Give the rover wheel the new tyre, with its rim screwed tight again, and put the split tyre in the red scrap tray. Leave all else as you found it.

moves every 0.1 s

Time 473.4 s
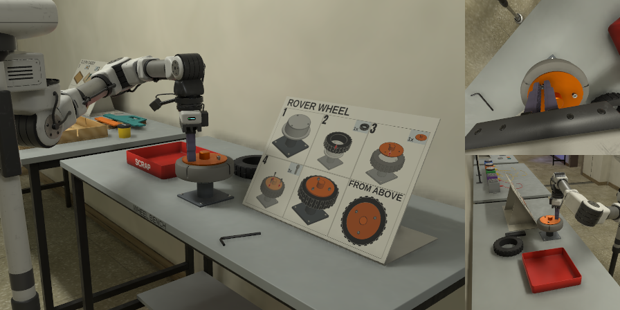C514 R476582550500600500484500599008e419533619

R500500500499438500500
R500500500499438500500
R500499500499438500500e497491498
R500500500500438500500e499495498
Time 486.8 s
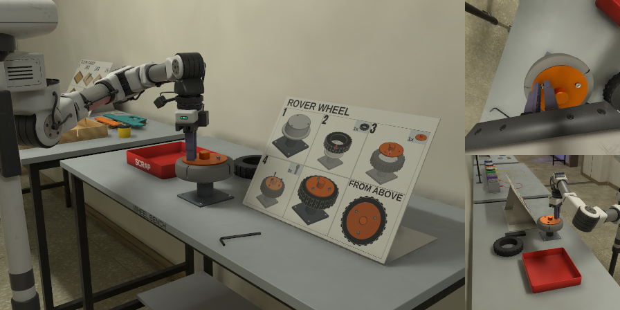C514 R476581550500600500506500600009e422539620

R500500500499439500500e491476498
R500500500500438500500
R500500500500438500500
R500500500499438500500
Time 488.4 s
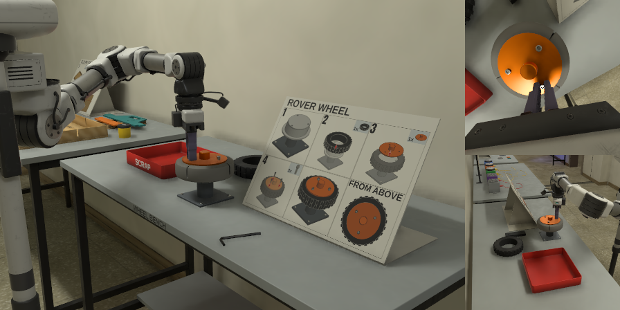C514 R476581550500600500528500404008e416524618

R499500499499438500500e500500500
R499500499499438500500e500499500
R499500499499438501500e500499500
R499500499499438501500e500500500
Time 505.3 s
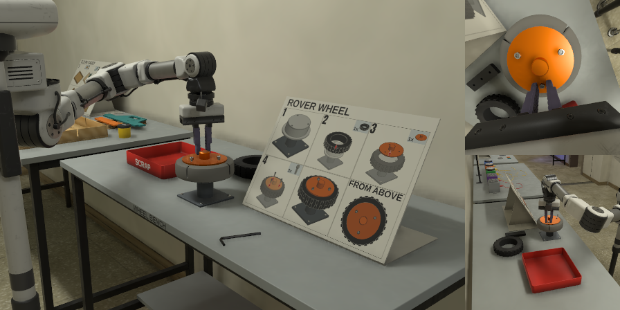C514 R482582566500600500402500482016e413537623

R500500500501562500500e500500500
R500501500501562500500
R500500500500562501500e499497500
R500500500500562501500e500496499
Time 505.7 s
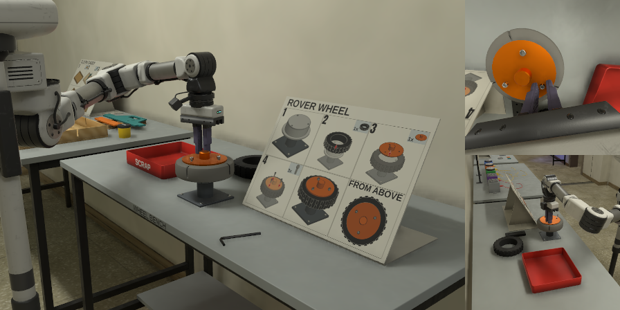C514 R482582566500600500425500566016e414538623

R500500500501562500500e500500500
R500500500500562500500e499499500
R500500500500562500500
R500500500501560500500
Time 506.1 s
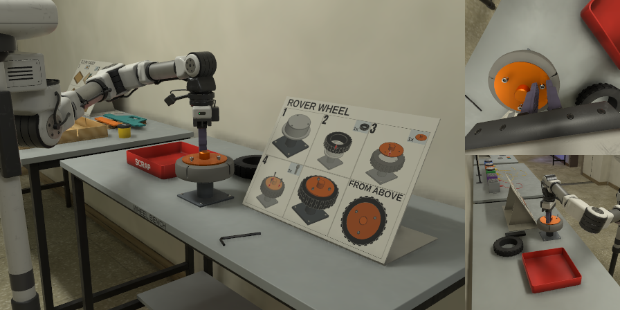C514 R482582566500600500504500600016e414538623

R500500500501542500500
R500500500500518500500
R500500500500504500500
R500500500
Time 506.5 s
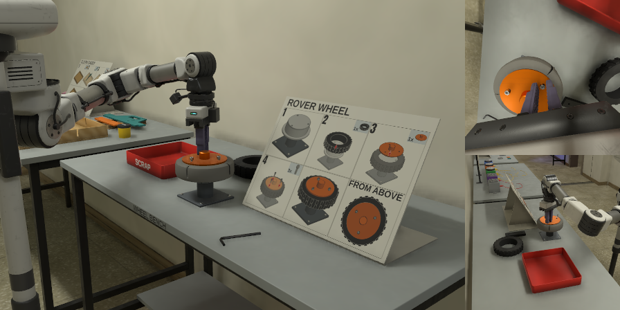C514 R482582566500600500531500595016e415541623

R500500500500500500484
hold
hold
hold
hold
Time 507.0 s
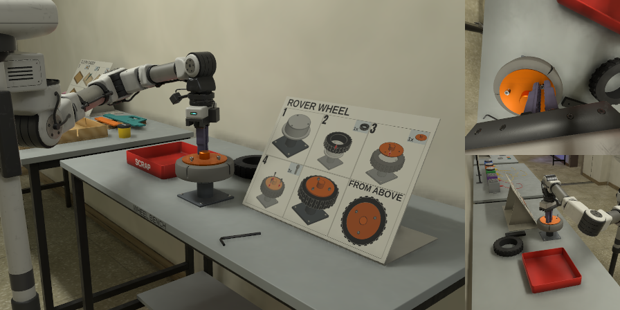C514 R482582566500600500531500595008e415541623

hold
R500500500500498500500
R500500500500480500500
R500500500500456500500
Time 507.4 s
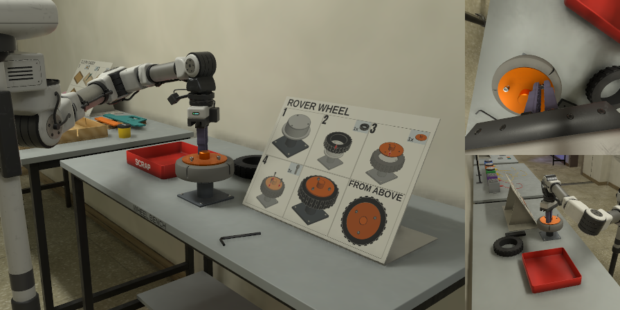C514 R482582566500600500512500599008e414540623

R500500500500442500500
R500500500500438500500
R500500500499438500500e493478497
R500500500499438500500
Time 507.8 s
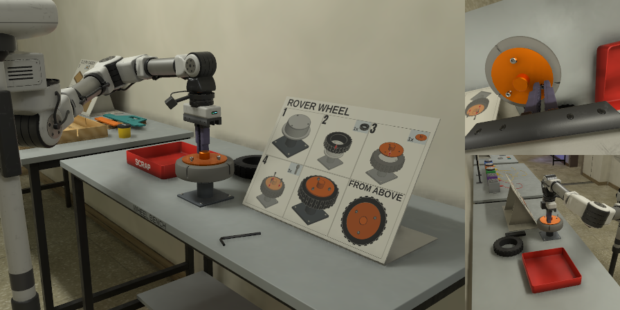C514 R482582566500600500430500571008e412532622

R500500500500438500500
R500500501500438500500e496485496
R500500501500438500500e498495499
R500500501499438500500
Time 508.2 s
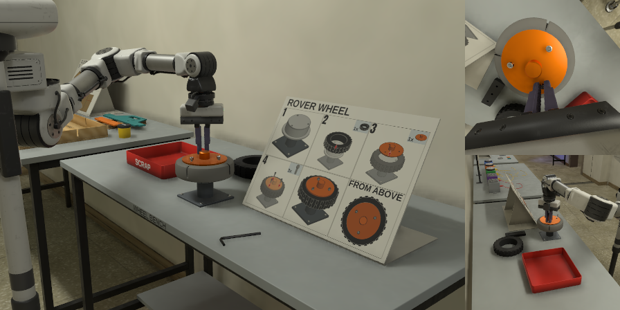C514 R482582566500600500401500490008e411526620

R499500501499438500500e499500500
R499500501500438500500e499499500
R499500501500438500500e501504501
R499500500500438500500e500498499
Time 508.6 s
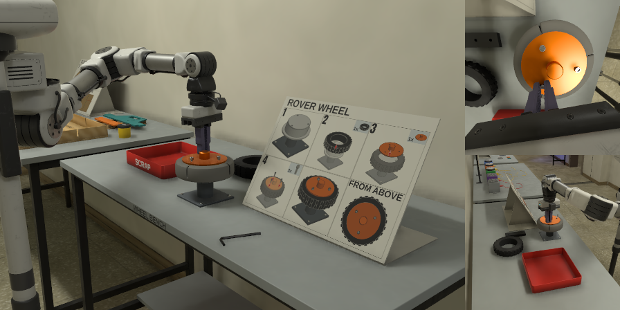C514 R482582566501600500446500416008e410525620

R499500500500438501500e501503501
R499500500499438501500e500499500
R498500500499438500500e500504501
R498500500500438500500
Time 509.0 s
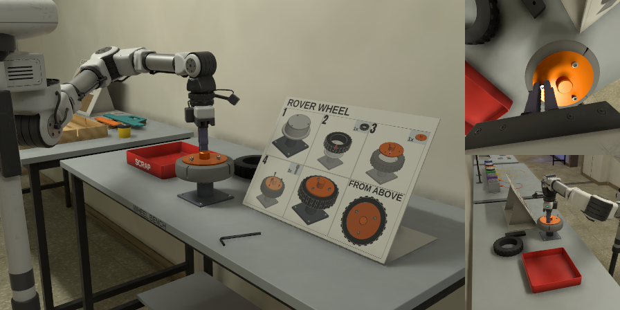C514 R482581566501600500533500405008e410525620

R498500500499438501500e500501500
R499500500499438501500e501500500
R499500499499438500500e501505502
R499500499500438500500e500499500
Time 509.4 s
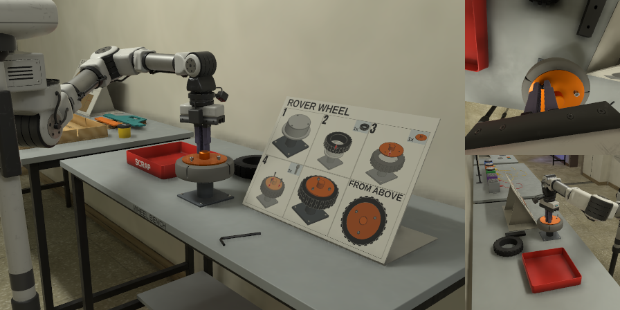C514 R482581566501600500594500467008e410525620

R499500499499438500500e501503501
R499500499499440501500e500500500
R499500499499459501500
R499500499500482500500
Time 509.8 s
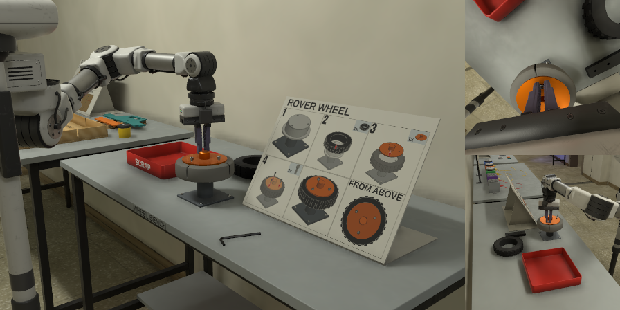C514 R482581566500600500594500533008e410524620

R500500499500496500500
hold
R500500499499501500515
R500500499500501500508
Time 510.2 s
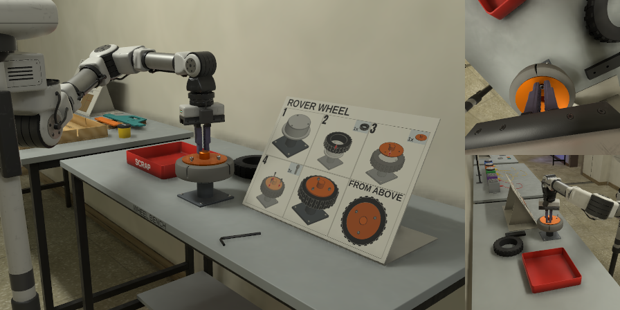C514 R482581566500600500593500537008e410524620

hold
hold
hold
R500500500
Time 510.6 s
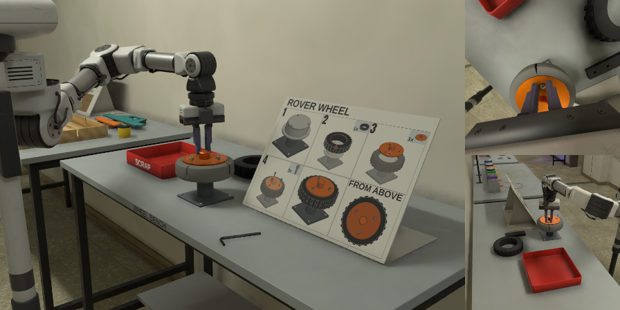C514 R482581566500600501593500536016e410524620

R500500500499502500500
R500500500500520500500
R500500500500544500500
R500500500501558500500e506523506
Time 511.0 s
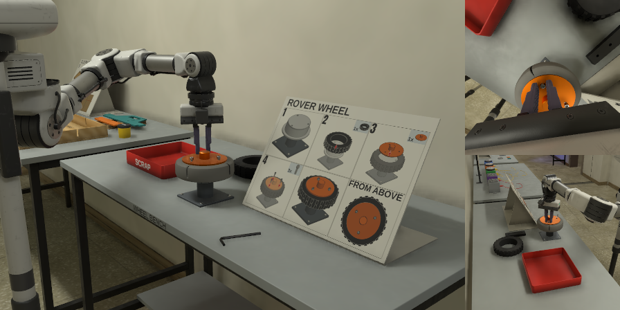C514 R482581566500600500600500496016e411527621

R500500501501561500500
R500500500501562500500
R500500500500562500500
R500500500500562500500
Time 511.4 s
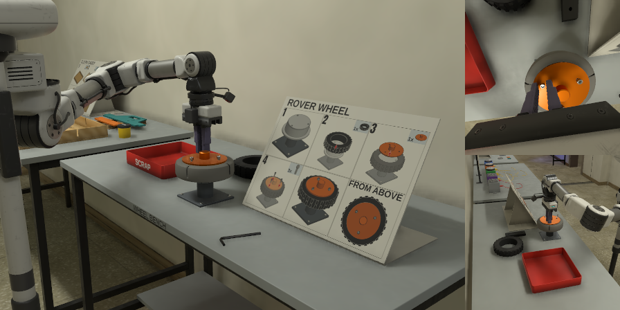C514 R482581566500600500559500420016e413536622

R500500500501562500500e502503500
R500500500501562500500
R500500500501562500500e499497500
R500501500500562500500e500498499
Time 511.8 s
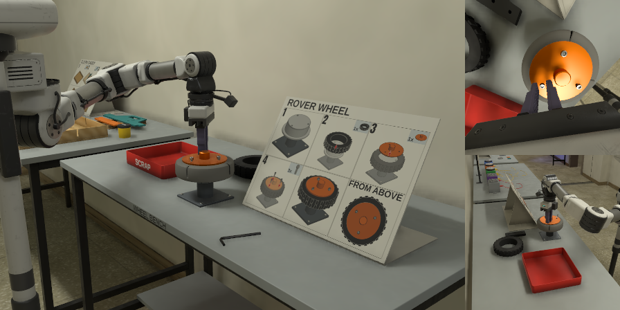C514 R482581566500600500474500403016e414537623

R500500500501562500500
R500500500501562500500e500499500
R500500500500562500500
R500500500500562500500e499498500
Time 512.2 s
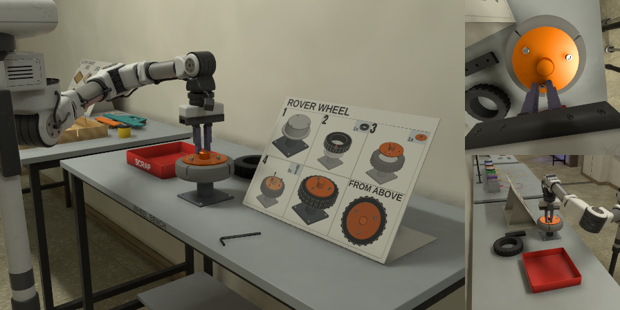C514 R482581566500600500408500460016e414537623

R500500500500562500500e500498499
R500500501501562500500
R500500500501562500500e500497499
R500500500501562500500
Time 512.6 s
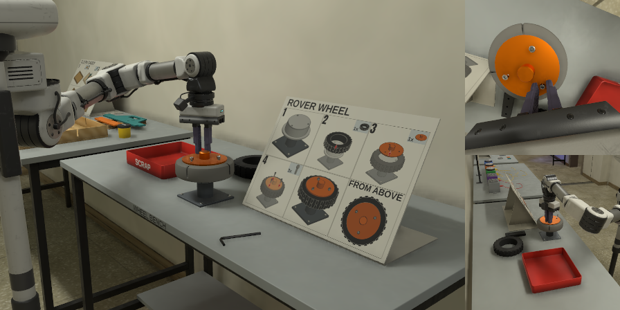C514 R482582566500600500412500547016e414538623

R500499500501562500500e500499500
R500500500500562500500e499498500
R500501500501562500500
R500500500501562500500e500497499
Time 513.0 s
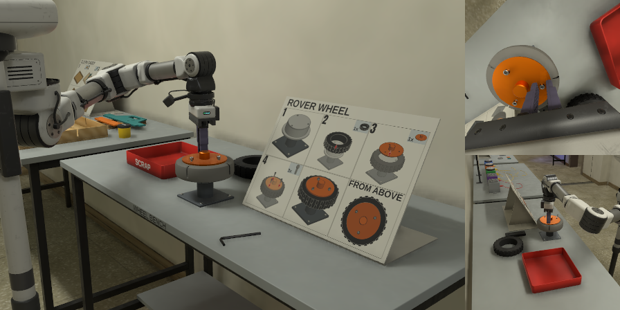C514 R482581566500600500471500596016e414538623

R500500500501561500500e500497499
R500500500501542500500
R500500500500518500500
hold
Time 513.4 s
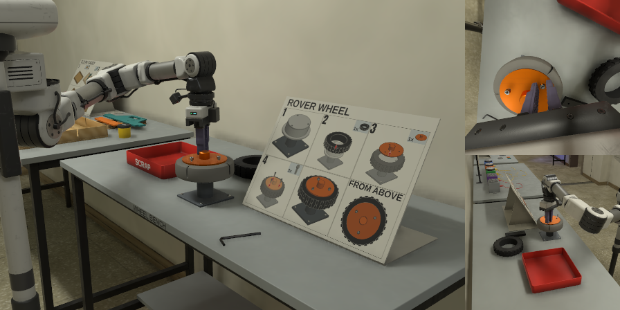C514 R482581566500600500531500595016e414538623

hold
R500500500500500500484
hold
hold
hold
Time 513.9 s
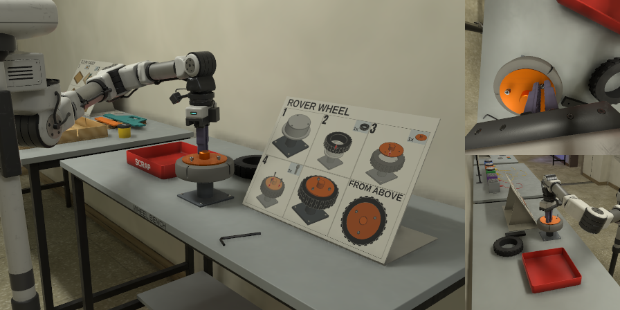C514 R482581566500600500531500595009e414538623

hold
hold
R500500500500498500500
R500500500500480500500
R500500500500456500500
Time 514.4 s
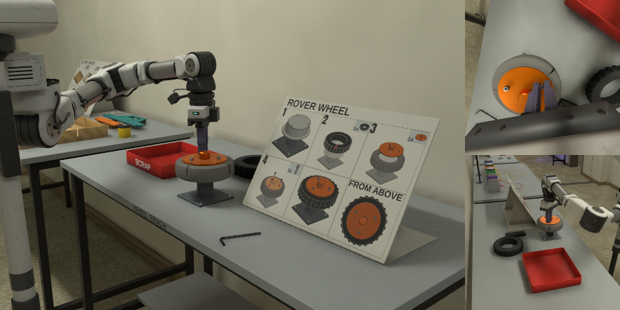C514 R482581566500600500511500599008e414537623

R500500500500442500500
R500500500499439500500
R500500500499438500500
R500500500499438500500
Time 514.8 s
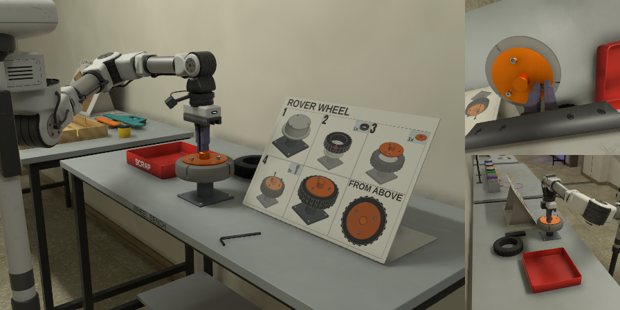C514 R482581566500600500430500571008e411529621

R500500500500438500500e496484496
R500500500500438500500e498492498
R500500500499438500500e499499500
R500500500499438500500e499500500
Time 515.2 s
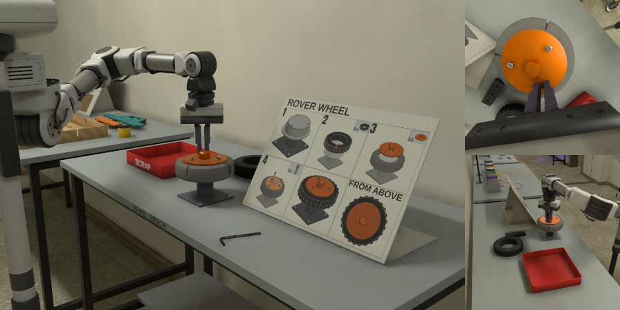C514 R482581566500600500401500490008e410525620

R499500500499438500500e499502501
R499500500500438500500e500501501
R499500500500438500500e500502501
R499500500499438500500e500501500
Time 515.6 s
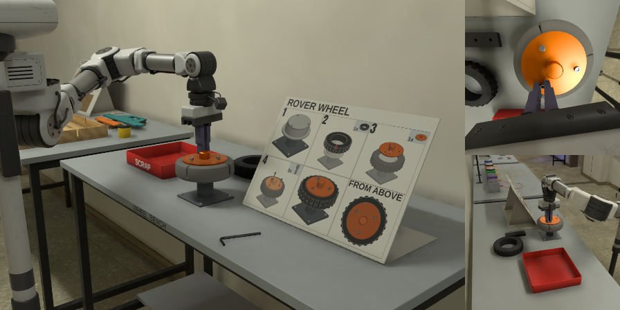C514 R482581566500600500446500416008e411525620

R499500500499438500500e500501500
R499500500499438500500e500500500
R499500500500438501500e499496499
R499500500499438501500e500499500
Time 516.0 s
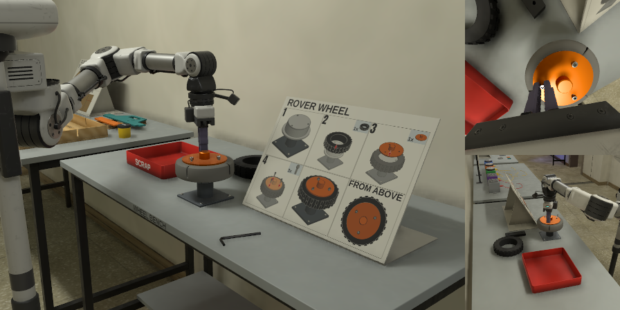C514 R482581566500600500532500405008e410525620

R499500500499438500500e499499500
R499500500500438500500e500502501
R499500499500438500500e500498499
R499500499499438500500e501502500
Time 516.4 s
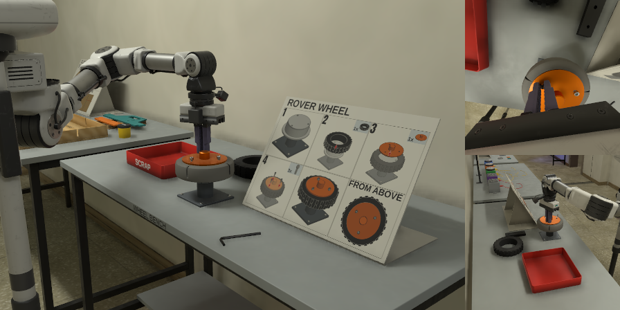C514 R482581566500600500590500456008e410525620

R499500499499438500500
R499500499499440500500e497486495
R499500499499458500500
R499500499499482501500
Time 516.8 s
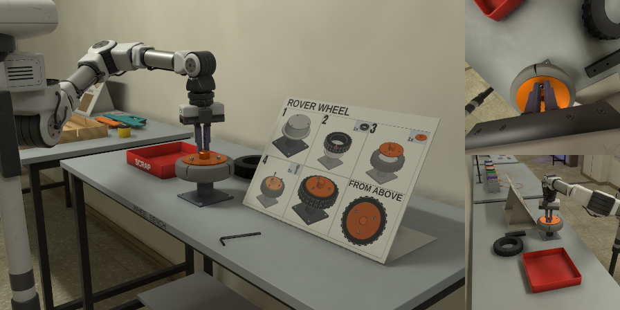C514 R482581566501600500593499536008e409521619

hold
hold
R500500499500501500514
R500500499500501500508
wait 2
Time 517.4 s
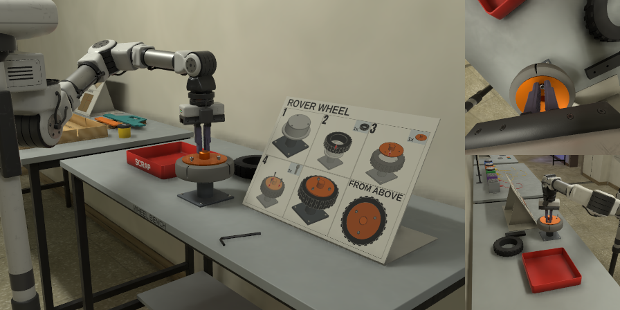C514 R482581566500600500593500536016e409520619

hold
hold
R500500500500509500500
R500500500500532500500
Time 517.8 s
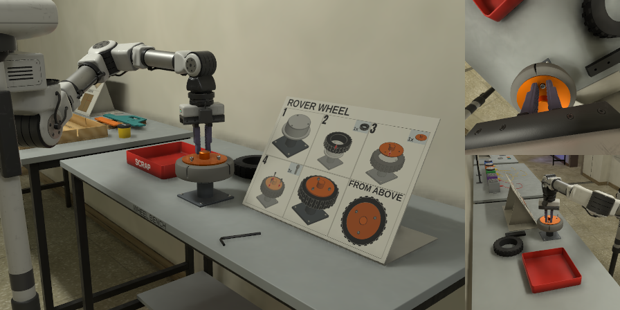C514 R482581566500600500596500527016e409521619

R500500500501552500500
R500500500501561500500e506523507
R500500500501562500500
R500500500500562500500
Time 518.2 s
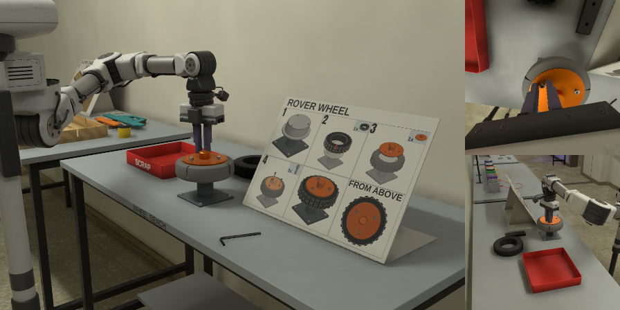C514 R482581566500600500582500443016e412529621

R500501500500562500500
R500500500501562500500e506522504
R500500501501562500500e504510501
R500500500501562500500e501502500
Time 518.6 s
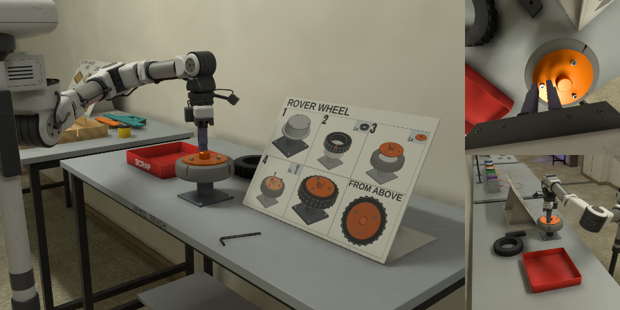C514 R482581566500600500518500402016e414537623

R500500500501562500500
R500500500500562500500e499499500
R500500500500562501500
R500500501501562500500e499498500
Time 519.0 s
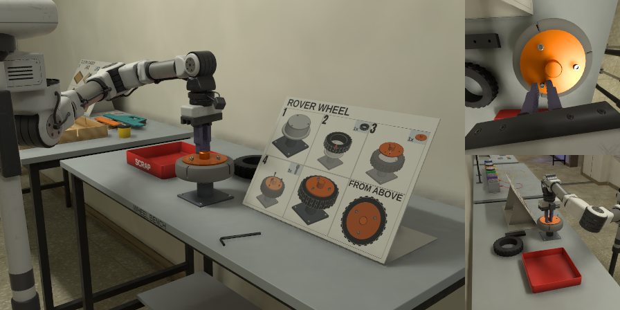C514 R482581566500600500426500432016e414537623

R500500500500562500500e499498500
R500500500501562500500
R500500500501562500500e499498500
R500501500500562500500e499499500
